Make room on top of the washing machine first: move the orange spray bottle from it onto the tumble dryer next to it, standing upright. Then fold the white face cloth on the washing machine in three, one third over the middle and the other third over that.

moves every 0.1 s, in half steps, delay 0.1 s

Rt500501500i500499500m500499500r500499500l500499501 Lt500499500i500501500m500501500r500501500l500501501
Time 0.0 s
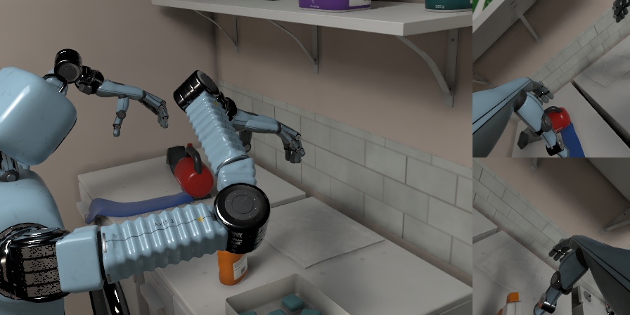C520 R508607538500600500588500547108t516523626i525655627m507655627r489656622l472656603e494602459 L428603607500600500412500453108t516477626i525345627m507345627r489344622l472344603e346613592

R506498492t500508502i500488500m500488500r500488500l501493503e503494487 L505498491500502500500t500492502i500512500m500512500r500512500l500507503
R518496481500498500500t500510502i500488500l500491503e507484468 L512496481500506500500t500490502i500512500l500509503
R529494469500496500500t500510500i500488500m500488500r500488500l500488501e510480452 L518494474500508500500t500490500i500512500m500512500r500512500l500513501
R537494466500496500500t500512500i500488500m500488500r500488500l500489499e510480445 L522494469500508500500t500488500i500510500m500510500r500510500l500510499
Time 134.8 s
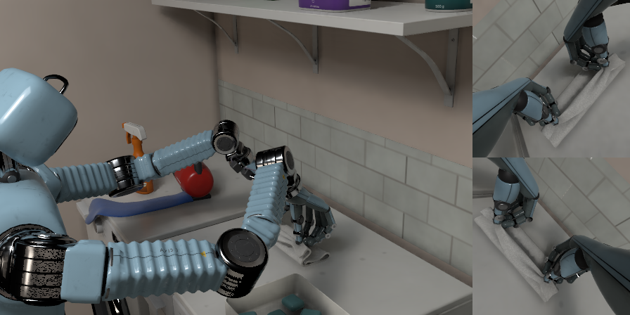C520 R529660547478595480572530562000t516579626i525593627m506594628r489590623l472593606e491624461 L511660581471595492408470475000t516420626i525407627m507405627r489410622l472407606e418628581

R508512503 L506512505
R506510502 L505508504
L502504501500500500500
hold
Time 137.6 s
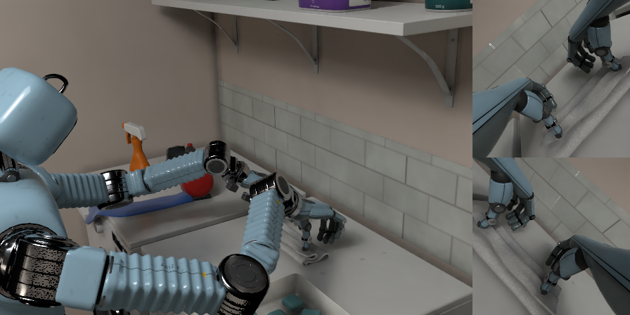C520 R537664551499600499576502565044t516559628i525619627m506620627r489620622l472622606e491633454 L519664585498600500404498473046t516444628i525381627m507381627r489381623l472377606e410637582

hold
Rt500499500
L500500500
R502498501505500494500 L502500501503500492500
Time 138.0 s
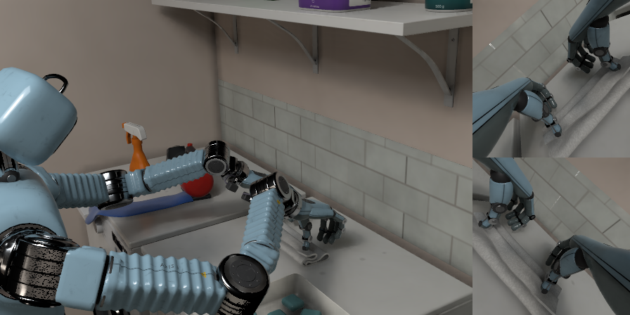C520 R537664551499600499576502565043t516560627i525619627m506620627r489620622l472622606e491633454 L518664585498600500404498473044t516441628i525381627m507381627r489381623l472377606e410637582

R506498502510500487500 L505498504505500484500
R509500502510500487500 L508498506504500485500
R512500504506500492500 L512500507502500491500
R513500505 L514500508
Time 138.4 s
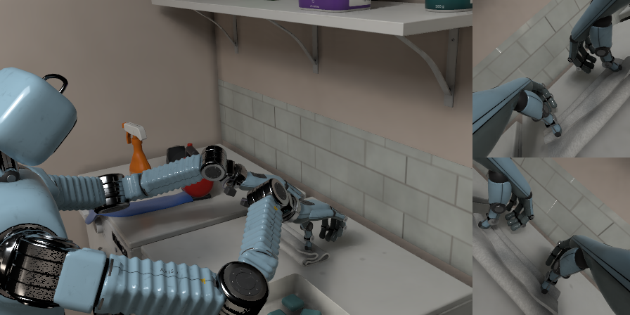C520 R539664552507600505576492565043t516559627i525619627m506620627r489620622l472622606e490635452 L521664586507600503404508473044t516441628i525381627m507381627r489380623l472377606e408640582

R512498507 L512498507
R512496507 L512496507
R513496505 L512498507
R515494507 L513496505
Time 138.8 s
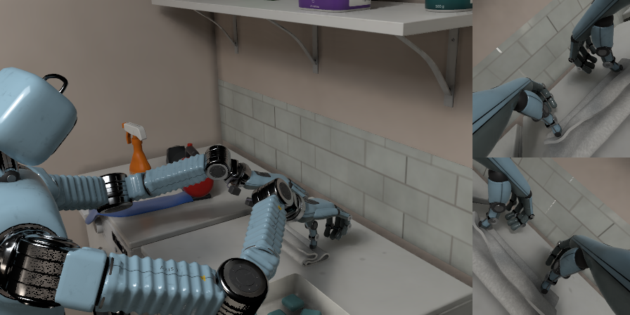C520 R542664553507600505576492565043t516559627i525619627m506620627r489620622l472622606e490635454 L524664588508600503404508473044t516441628i525381627m507381627r489380623l472377606e410639581

R515492507 L515494507
R515492507 L515492507
R515492507 L516490505
R514486508 L517486508
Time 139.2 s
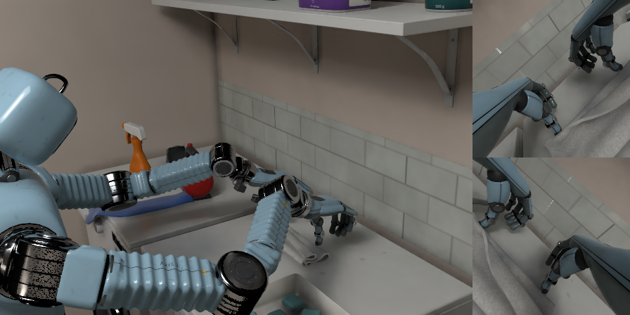C520 R546662555507600505576492565043t516559627i525619627m506620627r489620622l472622606e490632457 L527663590507600503404508473044t516441628i525381627m507381627r489380623l472377606e414637580

R514480508 L515482510
R515472507 L512478507
R513466505 L510472503
R508464503 L506466502
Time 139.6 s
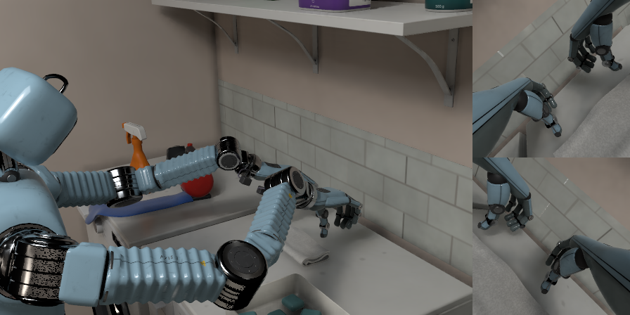C520 R549658557507600505576492565043t516559627i525619627m506620627r489620622l472622606e491629459 L530659591507600503404508473044t516441628i525381627m507381627r489380623l472377606e417634579

R502466501 L503464500
R500478500 L500476500
R500490500 L498490499
hold
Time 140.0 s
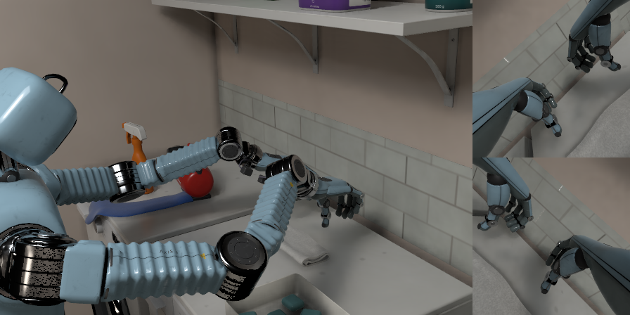C520 R549652557507600505576492565043t516559627i525619627m506620627r489620622l472622606e491625461 L531653591507600503404508473044t516441628i525381627m507381627r489380623l472377606e419631579

hold
L500498500
hold
R499494494t500490500i500509500m500509500r500509500l501507500 L497494500t500510500i500490500m500490500r500490500l501493500
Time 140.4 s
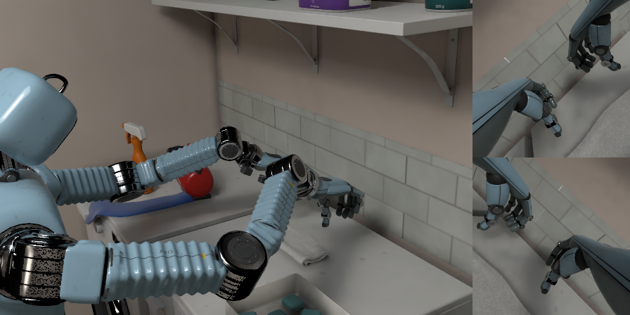C520 R550652557507600505576492565043t516559627i525619627m506620627r489620622l472622606e491625461 L531653591508600503404508473044t516441628i525381627m507381627r489380623l472377606e419631579

R498482486501502498500t500478500i500521500m500521500r500521500l500522500 L490484503500498497500t500522499i500478500m500478500r500479500l500478500
R496470479t500474501i500528500m500528501r500525500l499533496 L485472506t500526500i500469500m500471501r500475500l499468496
R491462475501502498500t500474499i500525499m500522499r500525500l499524496 L481466505502498497500t501524499i499480499m500475499r500474499l499474493e484486518
R491460473502504497500t500485499i500515499m500515499l501507499 L478462506502498497500t501517499i500487499m500485499l501493498
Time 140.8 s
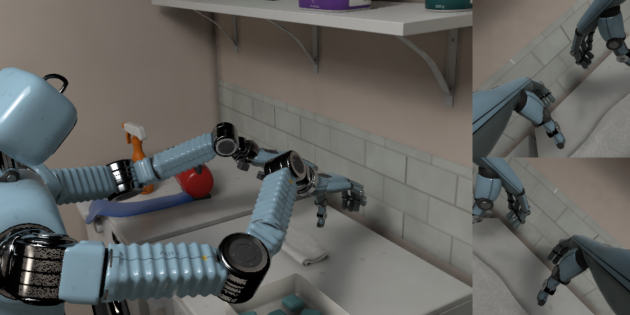C520 R549646553508599506576490564098t516533628i525649628m507648628r489648623l471656603e493624457 L528648592510599504405510472100t516467628i525351628m507351628r489352623l471344602e416629582

R490460467502504497500t500488498r500508499l501500500e512488466 L472460506500496497500t500511499l501501501
R488456463501502498500 L469458507500496497500t500506499i500496500
R485454458501502498500r500501500l500501499 L466460504502498497500
R483458454502502497500 L462464503502498497500
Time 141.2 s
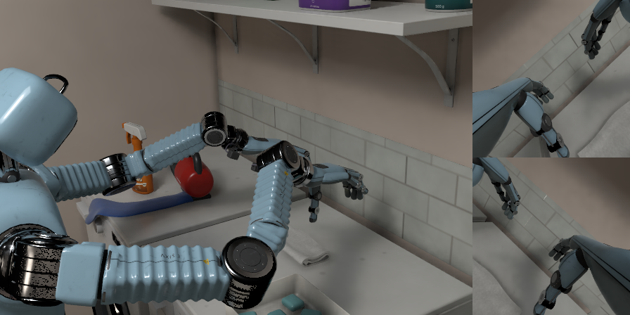C520 R547638546511599507578487562108t516522627i525655627m507655627r488656622l472656603e495623451 L523640594512599505406513470108t516478627i525345627m507345627r489344622l472344603e412627584

R482464448502500497500t500500499 L458464505501498496500t500499500
R482468445501500498500t500501500 L455464503500498497500
R480468444501500498500 L450464499500498497500
R479470443502500497500 L447466496501498496500
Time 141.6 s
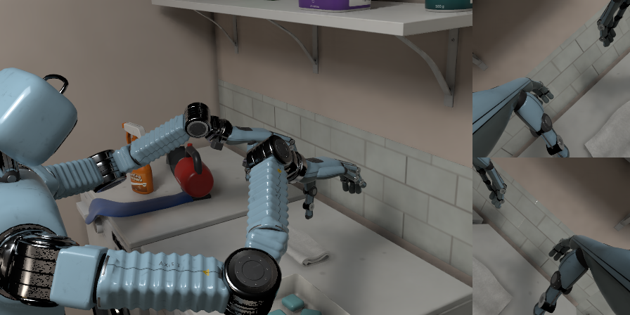C520 R542629533514599510578483561108t516523626i525655627m507655627r489656623l472656603e496622437 L512631594516599506407517468108t516477627i525345627m507345627r489344622l472344603e402626589

R474466442 L445468495
R473468441501500498500 L444472494501498498500
R471472439501500498500 L442472496502498497500
R471480439501498498500 L442474496500500497500
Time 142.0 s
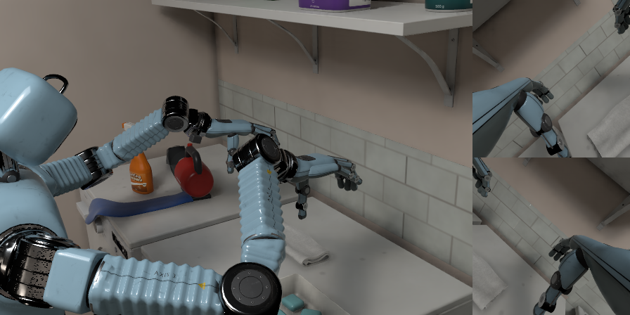C520 R537622520517598512577480560108t516523627i525655627m507655627r489656623l472656603e496621425 L500624594519598508408521467108t516477627i525345627m507345627r489344622l472344603e392625593

R472484442501498498500e490490439 L442478493500500497500
R474486446501500498500 L443484491
R477490449 L449488493501500498500
R480494454500500500500 L455490495
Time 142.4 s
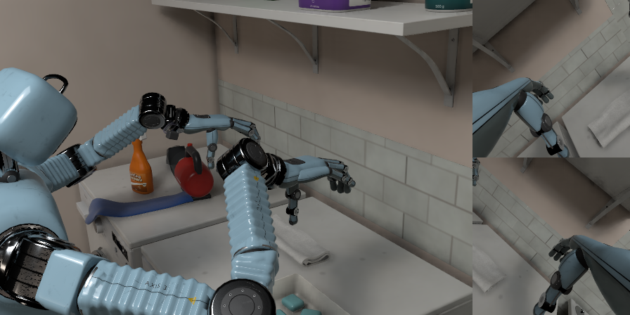C520 R531619508519597513576477560108t516523627i525655627m507655627r489656623l472656603e493619412 L488620592522597509409523467108t516477627i525345627m507345627r489344622l472344603e381623595

R481496460503500500500 L461492495500500500500
R485496468 L469496494
R492498484 L485498496500500500500
hold
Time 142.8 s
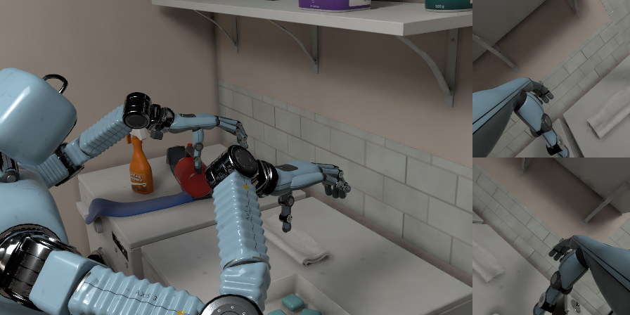C520 R528619502519597515576476560108t516523627i525655627m507655627r489656623l472656603e490619405 L481619591522597509409524467108t516477627i525345627m507345627r489344622l472344603e374622595

hold
hold
hold
hold
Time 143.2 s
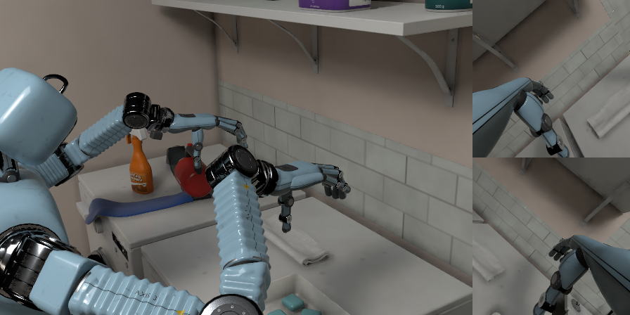C520 R528619502519597515576476560108t516523627i525655627m507655627r489656623l472656603e490619405 L481619591522597509409524467108t516477627i525345627m507345627r489344622l472344603e375622595

hold
hold
hold
hold
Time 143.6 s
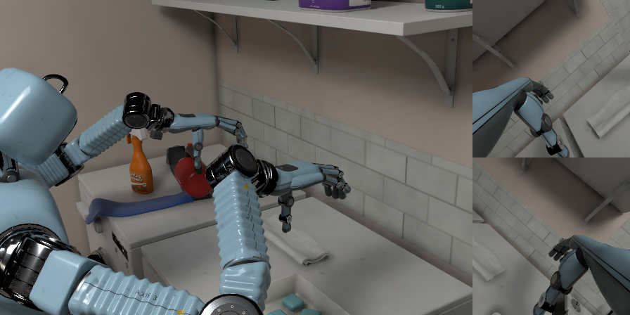C520 R528619502519597514576476560108t516523627i525655627m507655627r489656623l472656603e491619405 L481619591522597509409524467108t516477627i525345627m507345627r489344622l472344603e375622595

hold
hold
hold
hold
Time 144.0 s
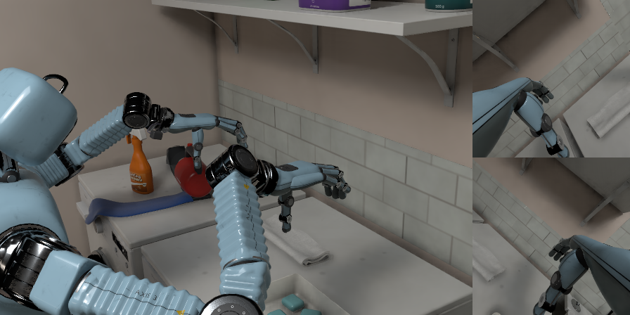C520 R528619502519597515576476560108t516523627i525655627m507655627r489656623l472656603e490619405 L482619591522597509409524467108t516477627i525345627m507345627r489344622l472344603e375622595

hold
hold
hold
hold
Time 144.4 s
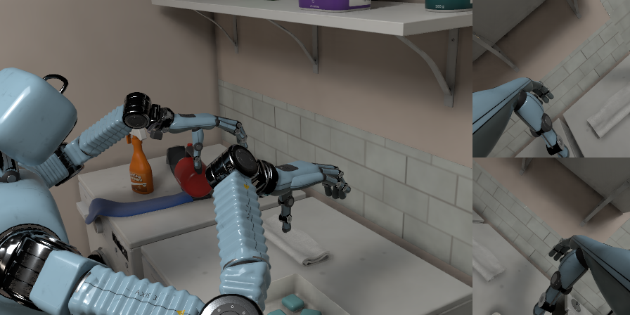C520 R528619502519597515576476560108t516523627i525655627m507655627r489656623l472656603e490619405 L482619591522597509409524467108t516477627i525345627m507345627r489344622l472344603e375622595

done
